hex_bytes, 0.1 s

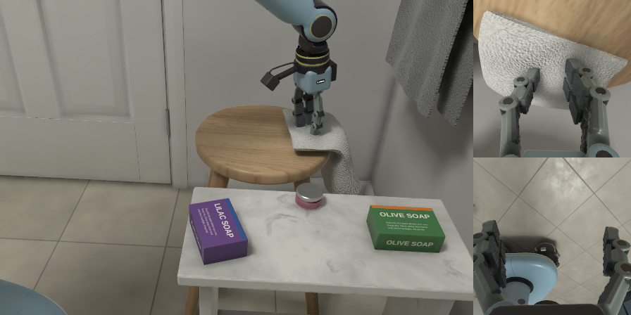R -260 344 -219, 0 100 1, -73 0 -68, 104. L 172 474 835, 11 99 6, -37 -2 93, 30. Camera 955, 2 56 83, 100 -4 0

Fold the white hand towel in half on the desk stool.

8008008008008008000007FC804807800800800B56
